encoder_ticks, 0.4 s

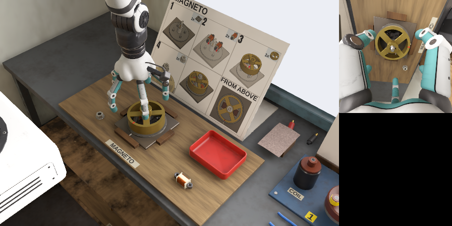R joints -17 45 113 0 22 -117, 508 133 124, 0 -1 -100, -70 71 0, 136, tips 0 -76 146, 73 -24 147, 45 61 146, -45 62 147, -72 -24 147. Torso joints 849. Camera 40 -462 817, 49 50 -71, 70 -71 -1
1860,2564,3329,2042,2301,713,136,0,-76,146,73,-24,147,45,61,146,-45,62,147,-72,-24,147,849

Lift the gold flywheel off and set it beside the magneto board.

1878,2567,3320,2045,2308,726,137,0,-76,146,74,-24,147,45,62,146,-45,61,146,-72,-23,146,849
